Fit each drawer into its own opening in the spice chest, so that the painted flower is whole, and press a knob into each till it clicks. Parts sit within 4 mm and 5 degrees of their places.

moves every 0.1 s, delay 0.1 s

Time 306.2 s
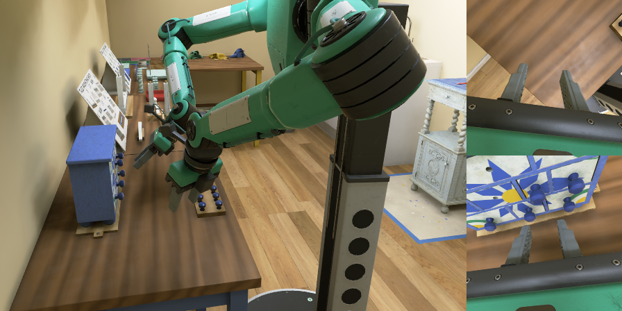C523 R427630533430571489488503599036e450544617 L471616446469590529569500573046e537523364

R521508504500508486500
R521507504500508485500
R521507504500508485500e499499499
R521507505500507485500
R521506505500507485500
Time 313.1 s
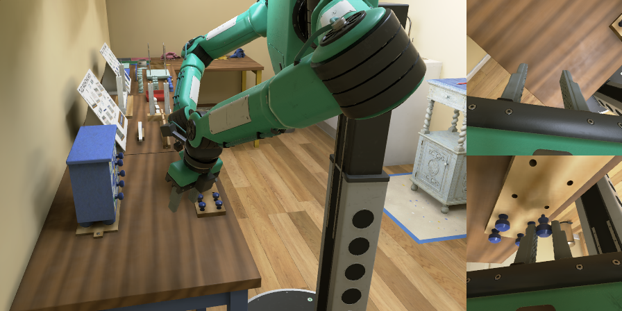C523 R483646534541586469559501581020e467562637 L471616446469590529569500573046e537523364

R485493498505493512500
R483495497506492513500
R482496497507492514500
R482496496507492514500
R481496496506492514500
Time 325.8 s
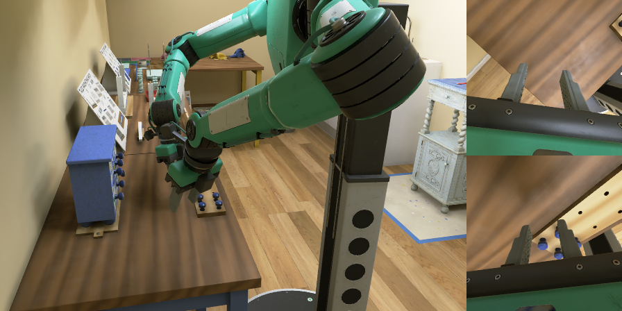C523 R461641522520597485544505590036e457558619 L471616446469590529569500573046e537523364

R515499502494508487500
R515501502494508488500
R515503501494506489500
R513505500495505490500
R512507500497505492500
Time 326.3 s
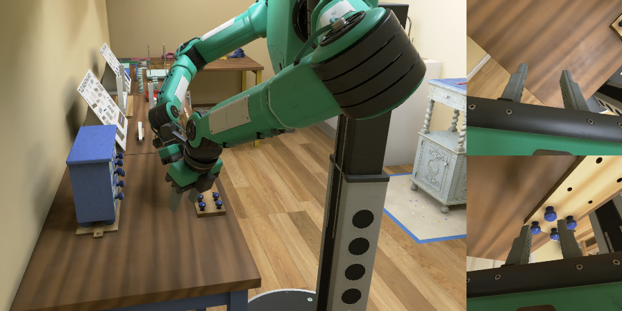C523 R469642523539587470557503582036e463564626 L471616446469590529569500573046e537523364

R510507499497504495500
R508507499498502497500
R506507499
R505506499
R503504500
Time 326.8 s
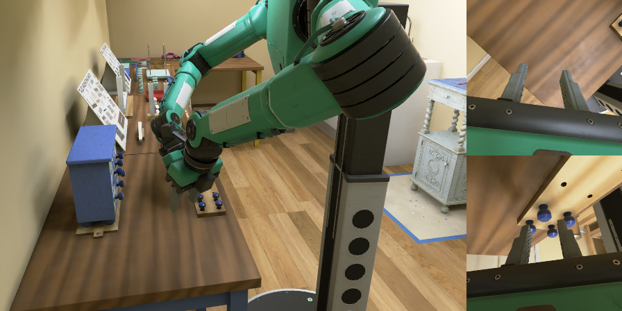C523 R474646522545582464562500579036e466569627 L471616446469590529569500573046e537523364

hold
R501500501
hold
hold
R502501500
R502503500500500499500
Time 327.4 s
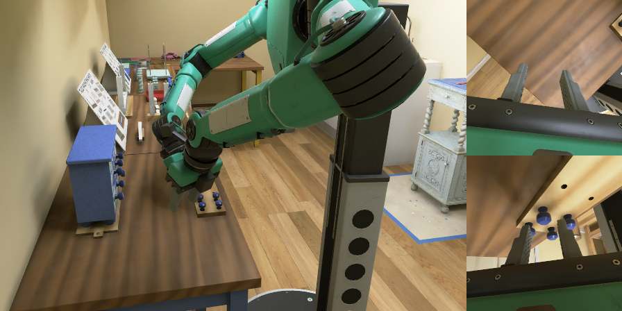C523 R474647522545582465562500579036e467570627 L471616446469590529569500573046e537523364

R503506500
R504507499
R505509499
R504508499
R503506500
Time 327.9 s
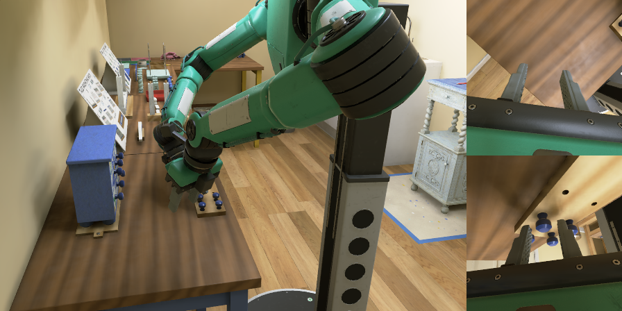C523 R476651521546582465562500579036e468572626 L471616446469590529569500573046e537523364

R501504501
R501502501
hold
hold
R501499501500500500474
hold
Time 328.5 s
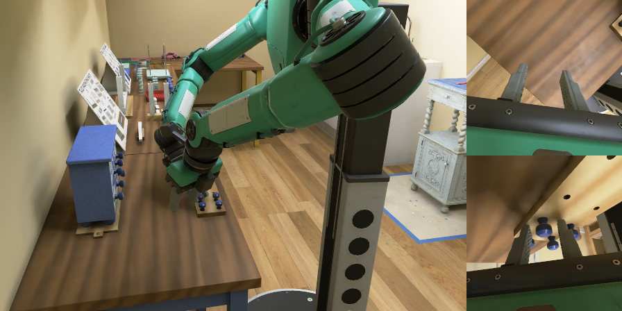C523 R476653520545582465562500579036e468573625 L471616446469590529569500573046e537523364

hold
hold
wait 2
R501498501e497497499
R501496501
R500494501
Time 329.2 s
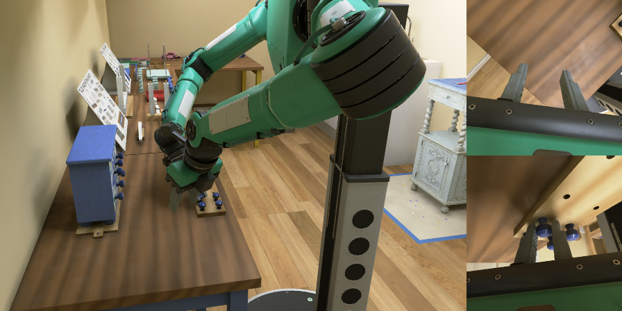C523 R476653520546582465562500579020e468573625 L471616446469590529569500573046e537523364

R500491501
R499489501500499502500
R498488501501498504500
R496488500503497505500
R493489498504495507500
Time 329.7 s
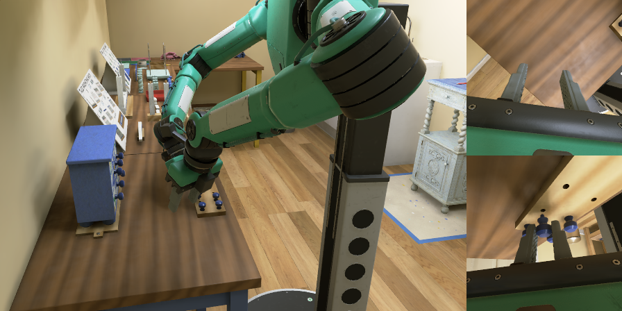C523 R475648521544583466561501579020e466570626 L471616446469590529569500573046e537523364

R490491497504494509500
R488492497505493511500
R487494496506492513500
R486496496506492514500
R486497495506492514500
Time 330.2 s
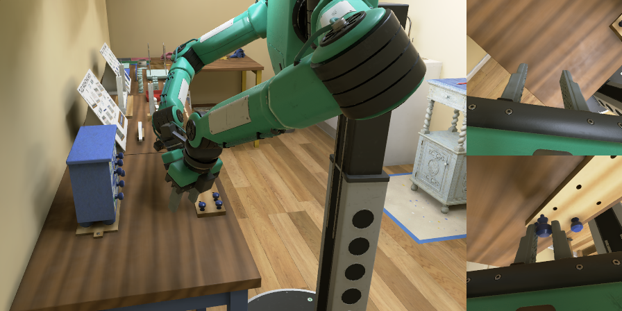C523 R469644519531593478550503586020e459564619 L471616446469590529569500573046e537523364

R486496496506492514500
R485496496506492514500e487486478
R485496496506492514500
R485496495506492514500
R485495495506492514500
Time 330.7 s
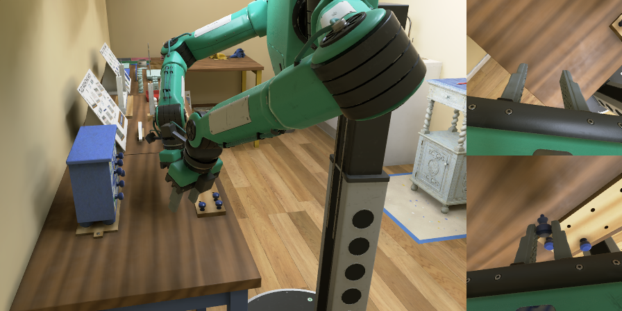C523 R461642516508599493536504593020e453557608 L471616446469590529569500573046e537523364

R485494495505492514500
R485494495504492515500
R485494495503492515500
R485494495503493515500
R486493495502493515500
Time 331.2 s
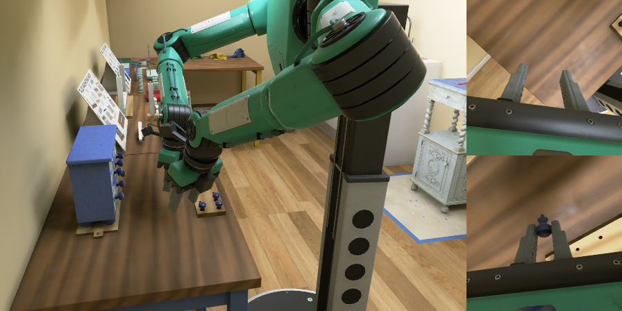C523 R452640513481598501520503598020e449552598 L471616446469590529569500573046e537523364

R486492494500492516500
R486491493500492516500
R485491493500493515500
R485491493500493515500
R486490492500492516500
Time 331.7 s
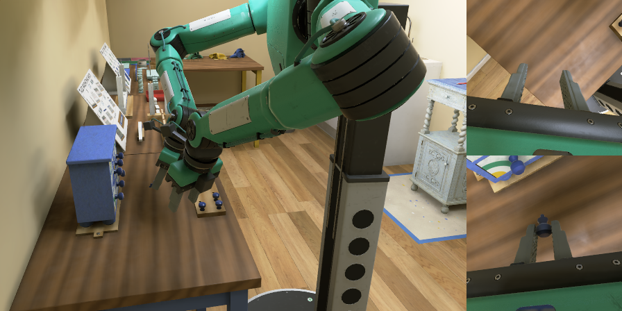C523 R444636509454589498505504600020e447549592 L471616446469590529569500573046e537523364

R487490493500492516500
R487490493500493516500
R487491493499493515500
R488492494500493514500
R488492494500494512500
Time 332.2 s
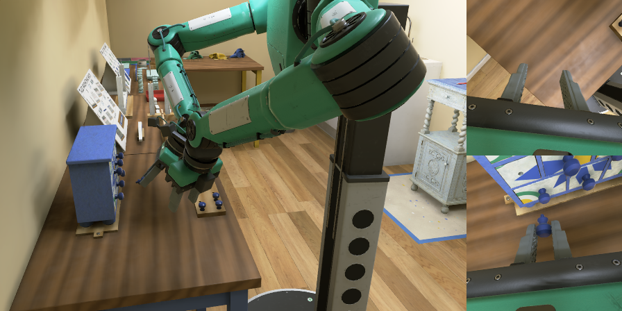C523 R436631504432572490490504599020e447547587 L471616446469590529569500573046e537523364

R488493495500495510500e499495491
R488495496500496508500
R489497497500497506500
R490498498499499504500
R490499498
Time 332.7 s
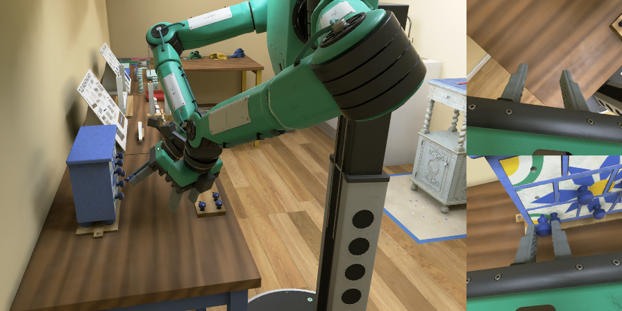C523 R429629501421559484481500598020e446545583 L471616446469590529569500573046e537523364

R492500499
R494500499500499500500
R496499500
R498499501
hold
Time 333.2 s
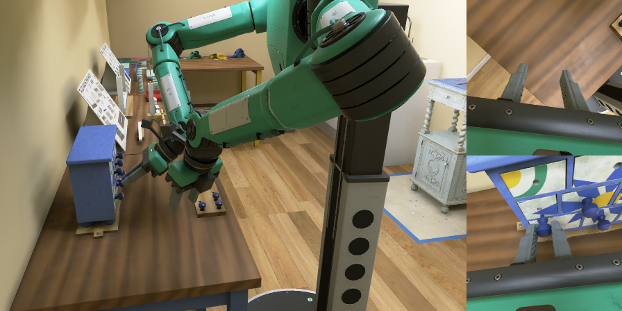C523 R424629500420558483480501598020e446544583 L471616446469590529569500573046e537523364

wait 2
R501499500
R500499500
R500500499
R499500499501500500500
R499499499
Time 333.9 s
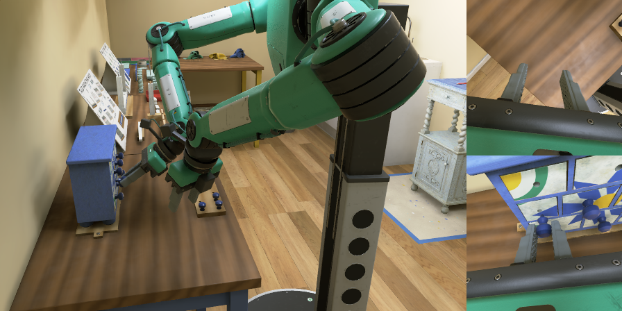C523 R424629500420558483480501598020e446544583 L471616446469590529569500573046e537523364

R498499499
R498499500
R498499500
R498499500
R499499500
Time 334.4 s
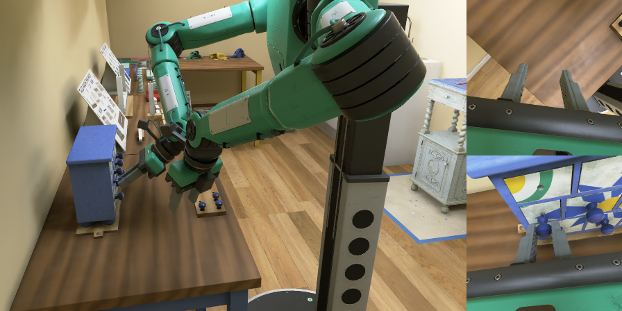C523 R422629499420558484480500598020e446544582 L471616446469590529569500573046e537523364

R499499501
R498499501
R497499501
R497499501
R498499501
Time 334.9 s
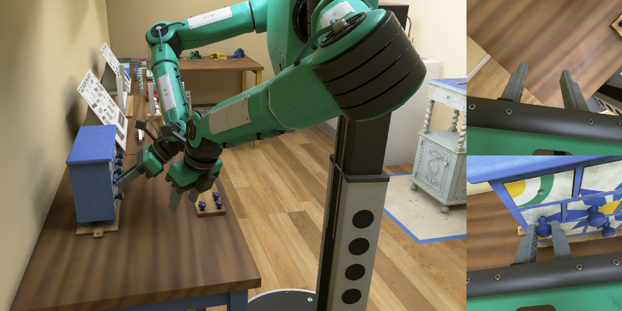C523 R421629498420558484480500598020e446544582 L471616446469590529569500573046e537523364

R499499500
R498499500
R498499500
R497499500
hold
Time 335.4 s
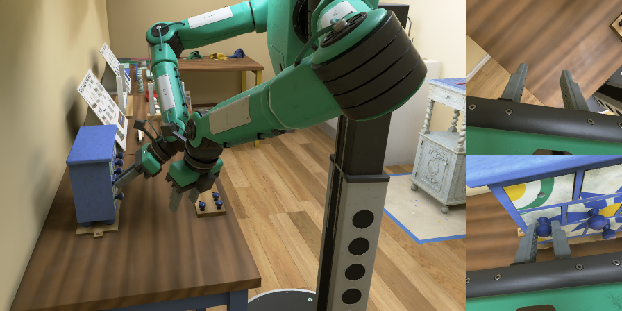C523 R420629498420558484480500598020e446544582 L472616446469590529569500573046e537523364

R496499500
hold
R495499500
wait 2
R496499500
hold
R497500500
R499500501
R500500501
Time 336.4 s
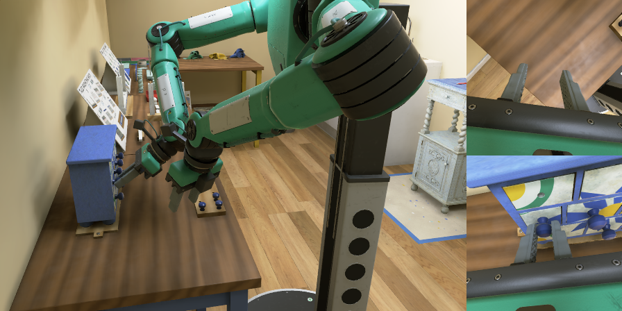C523 R420629498421559484480500598020e446544582 L472616446469590529569500573046e537523364

R502500501
R503500501
R504499502
hold
hold
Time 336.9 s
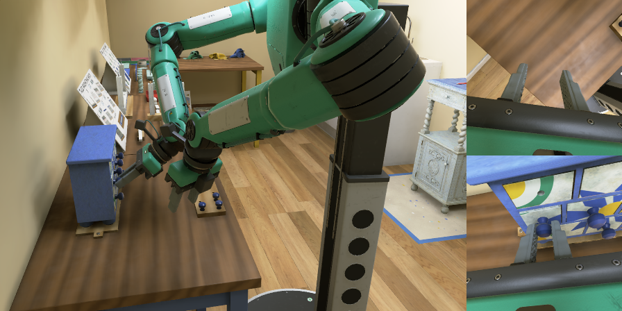C523 R421629498420558484480500598020e446544582 L471616446469590529569500573046e537523364

hold
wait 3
R500499500
R499499500
R499498500
R499498500
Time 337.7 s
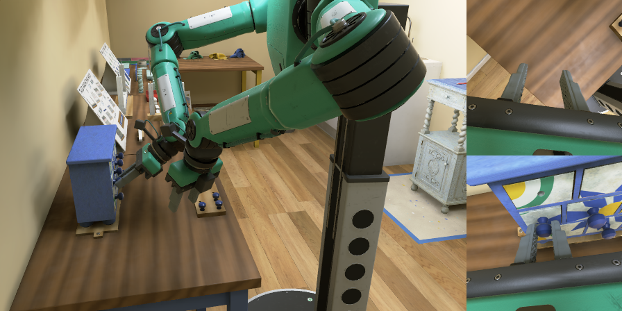C523 R420629498420558484480500598020e446544582 L471616446469590529569500573046e537523364

hold
R500499500
hold
hold
R500499500500500500516
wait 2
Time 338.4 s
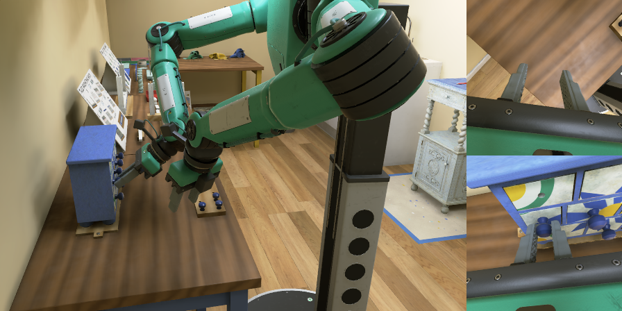C523 R420629498420559484480499598023e446544582 L472616446469590529569500573046e537523364

hold
R501499502
hold
hold
hold
R503499502
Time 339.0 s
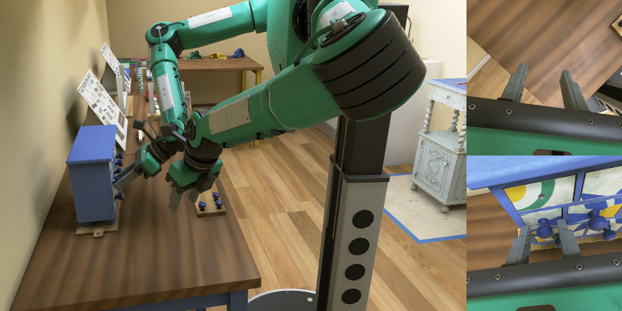C523 R420629498420559484480500598036e446544582 L471616446469590529569500573046e537523364

R505498502
R508498503
R510498504e500498499
R513499506500501498500
R515499506500502496500
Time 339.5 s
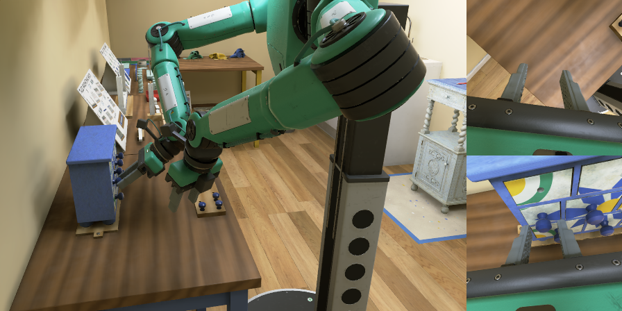C523 R422629499421559484480500598036e446544582 L471616446469590529569500573046e537523364

R518501508500503494500
R520502509500504492500
R520503510500505490500
R519505510500506487500
R519507510499507486500
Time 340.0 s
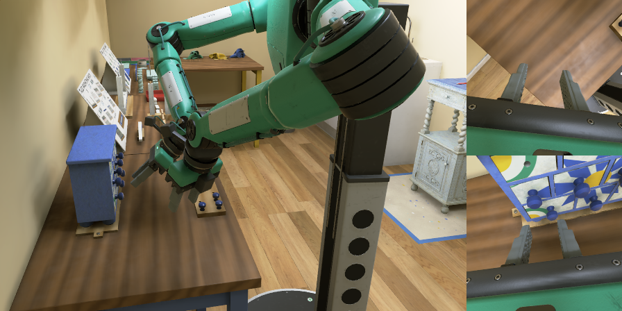C523 R432630503428568489486502599036e446545585 L471616446469590529569500573046e537523364

R520508511499508485500
R520508511500508485500
R519507511500507485500
R520507511500507485500
R520507510500508485500
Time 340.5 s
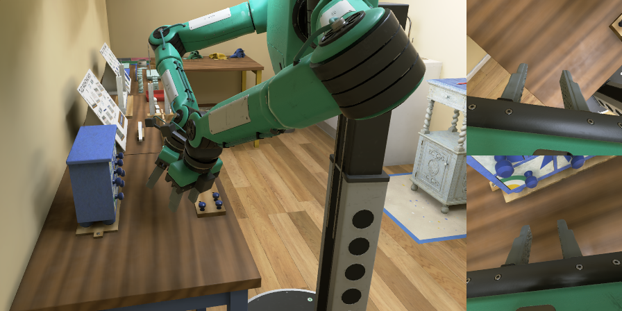C523 R442634508448586497501505600036e447547591 L471616446469590529569500573046e537523364

R520507509500508485500e501504508
R520506510500507485500
R520506511499507485500
R521506510498507485500
R521505511498508485500
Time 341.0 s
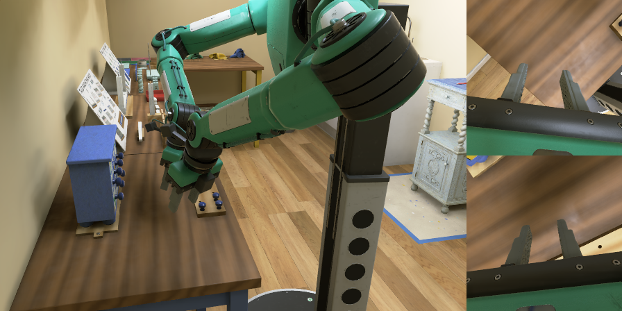C523 R453638513474597501516503599036e448551597 L471616446469590529569500573046e537523364

R521503510497508485500
R520503509496508486500
R520502509495508486500
R520502510494508486500
R520501510493508487500
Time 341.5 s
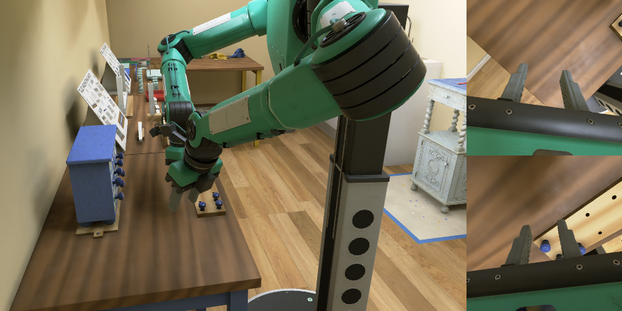C523 R463640517501600497532503595036e452556607 L471616446469590529569500573046e537523364

R520500510494508487500
R520500510494508486500
R520501509493508486500
R519501508493508487500
R519501509494507487500
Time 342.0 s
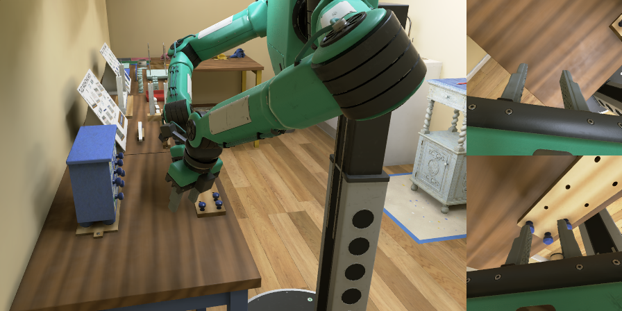C523 R474641522525595482547504588036e458561621 L471616446469590529569500573046e537523364

R518501509494507487500
R517503507495507489500e512507517
R515505505496506491500e511507512
R513507503496504493500e510508508
R511508502497503494500
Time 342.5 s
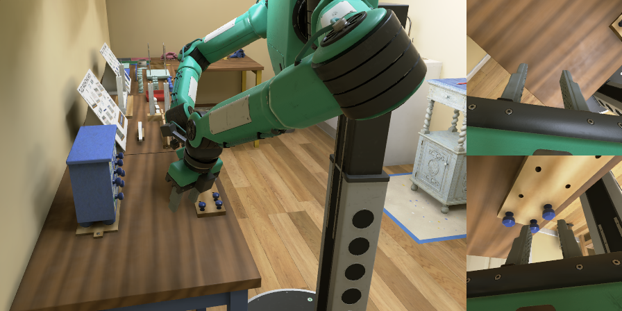C523 R483642525541586469559501581036e466565631 L471616446469590529569500573046e537523364

R508507501498502496500
R506507500
R504506500
R503503499500500500500
R502501500
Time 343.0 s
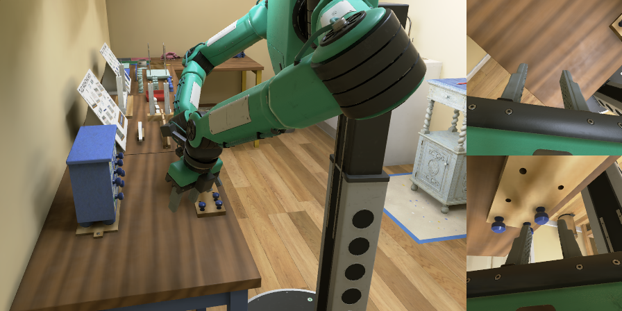C523 R486646525545582465561500579036e469569632 L471616446469590529569500573046e537523364

hold
hold
hold
R501500500
R501502499
R502504499
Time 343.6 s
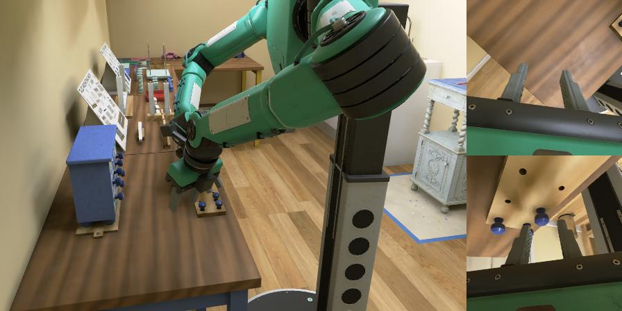C523 R487647525545582465561500579036e469569631 L471616446469590529569500573046e537523364

R503505498500501500500
R503507498
R503508499
R503507499
R502506499
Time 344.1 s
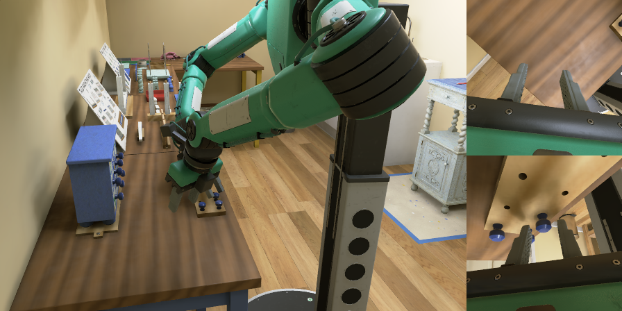C523 R488651524545582465562500579036e469572630 L471616446469590529569500573046e537523364

R502504500
R501502500
hold
R501500501
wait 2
R501499501500500500494
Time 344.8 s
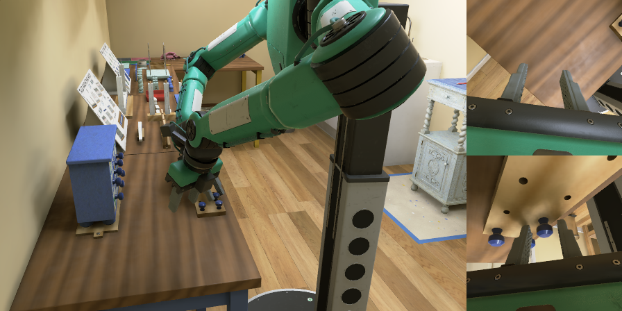C523 R488653523545582465562500579036e470573629 L471616446469590529569500573046e537523364

hold
R501499501
R501499501500500500504
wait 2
R501500501499500500480
hold
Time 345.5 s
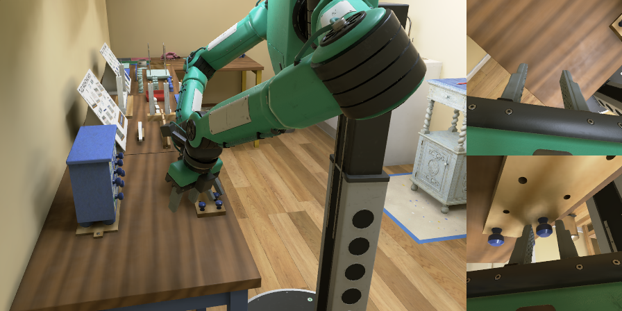C523 R488653523545582465562500579030e470573629 L471616446469590529569500573046e537523364

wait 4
R501498501
R501496501
R501493501500500501500
R500491501
R498489502501499502500
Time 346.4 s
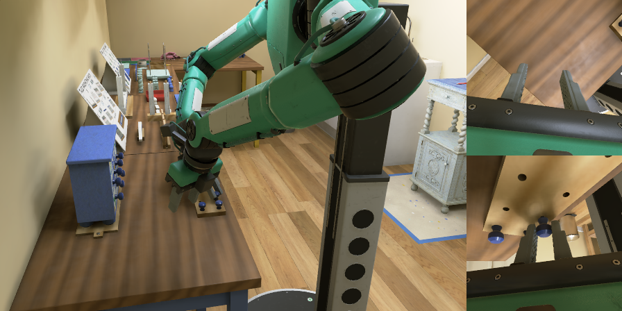C523 R488651523545582464562500579020e470572629 L471616446469590529569500573046e537523364

R495487503502498503500
R492487504503497505500
R490487505503495507500
R487489507504494510500
R484491508505493511500e486483493
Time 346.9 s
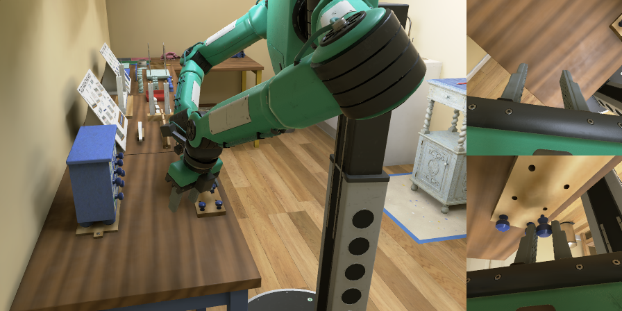C523 R485645525540586470558502581020e466567629 L471616446469590529569500573046e537523364

R481493509506492512500
R478494509507492514500
R478494509507492514500
R479493509507492514500
R480493509506492514500
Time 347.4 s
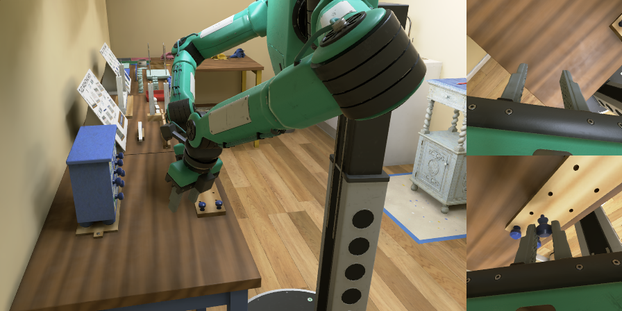C523 R474642529522596485545504589020e459559626 L471616446469590529569500573046e537523364

R479493509506492514500
R479493509506491514500
R479493509506491514500
R477492508506492514500
R477491508505493514500
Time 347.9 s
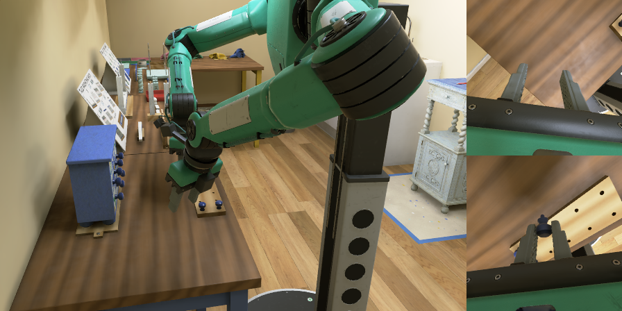C523 R463638533500600497530503595020e455552622 L471616446469590529569500573046e537523364

R478489508503493515500
R478488508502492515500
R478487507501492515500
R478486506501492516500e497486502
R478486506500493516500
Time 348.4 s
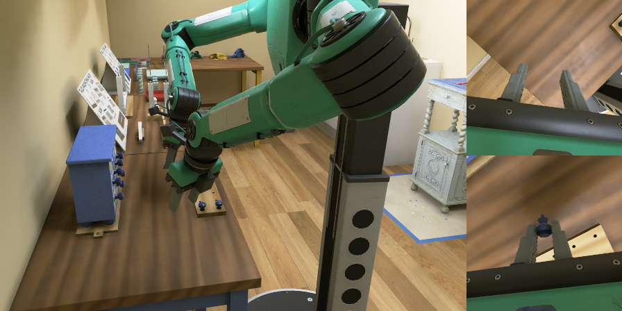C523 R449632537470595502514503599020e452545622 L471616446469590529569500573046e537523364

R478486506500493516500
R479486506500492516500
R479485506500492515500
R479484506500493515500
R480485506500493516500
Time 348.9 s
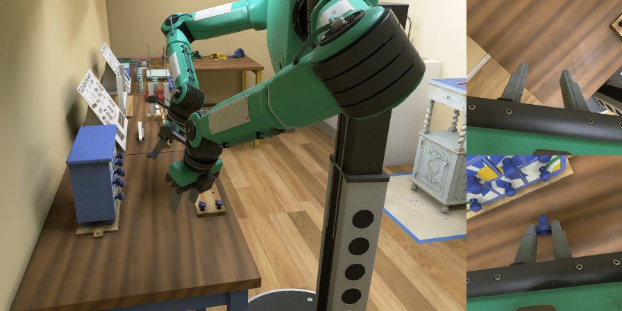C523 R437625540444583496499504600020e452540625 L471616446469590529569500573046e537522364

R480486506500493515500
R480486505500493514500
R481487504500494513500
R483490503500495511500
R485493503500496508500
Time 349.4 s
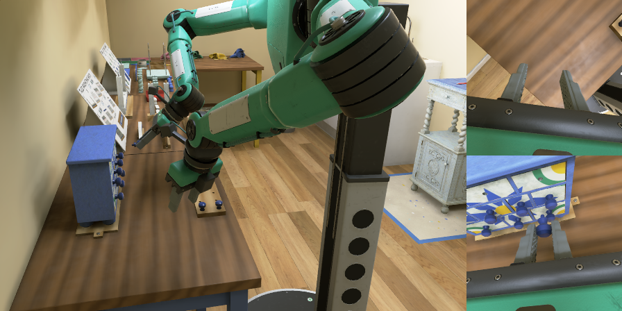C523 R426618542426567489486502599020e453537629 L471616446469590529569500573046e537522364

R487495502500497506500
R488497500
R490499499499499502500e497496497
R492500499e497496497
R494500500500500500500e499499498
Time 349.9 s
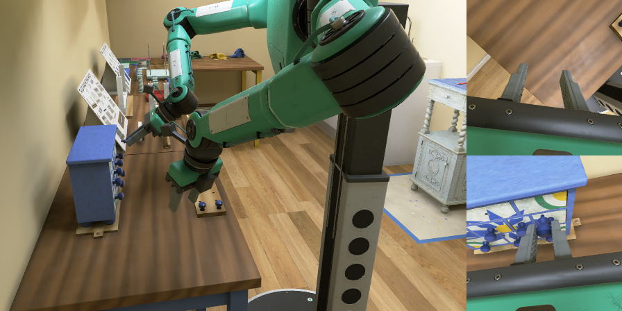C523 R418616542420558484480500598020e453535630 L471616446469590529569500573046e537523364

R496499500
R498500500
hold
hold
hold
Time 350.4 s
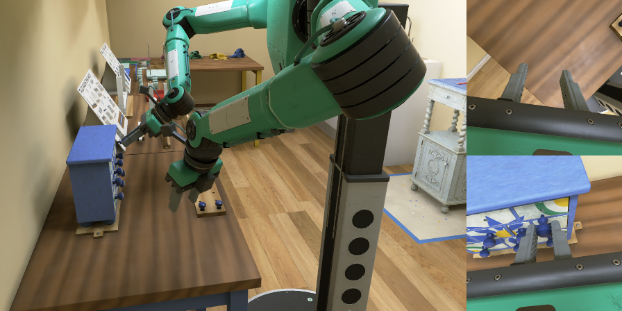C523 R415616542420558484480500598020e453535629 L471616446469590529569500573046e537523364

hold
R500499502
hold
R499500501
R498500501499499500500
R498500501
R498499501
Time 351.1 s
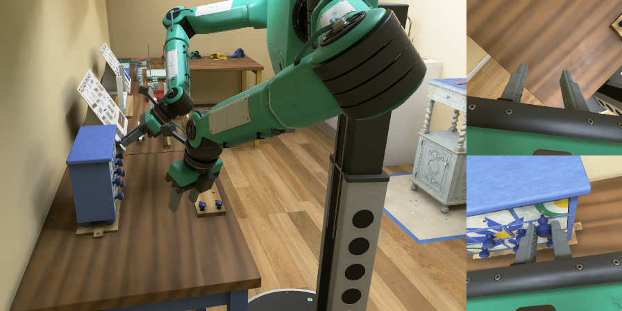C523 R414616542420558483480500598020e453535630 L471616446469590529569500573046e537523364

R498499501
R498499500
R498500500
R498500501
R498500501
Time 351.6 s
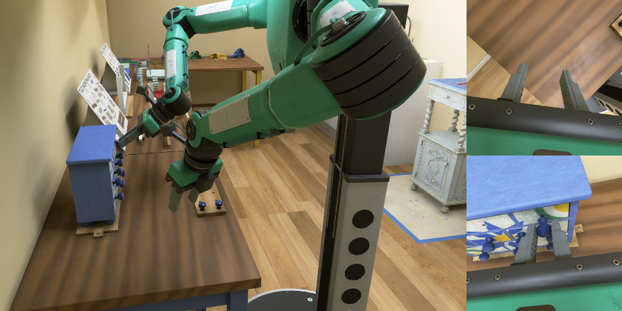C523 R413616542420558483479500598020e453535630 L471616446469590529569500573046e537523364

R498499500
R499499500
R499499501
R499499501
R499499501
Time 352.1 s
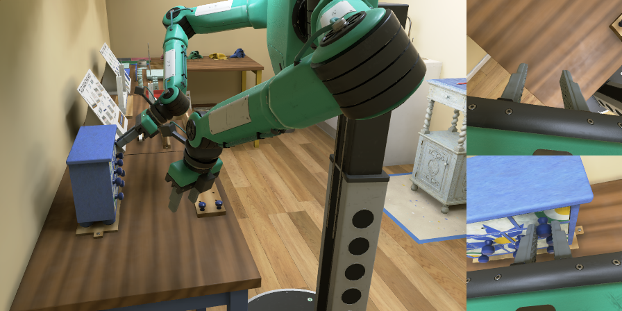C523 R411616542420558483479500598020e453534629 L471616446469590529569500573046e537523364

R498499500
R497499500
R497499501
R496499501
hold
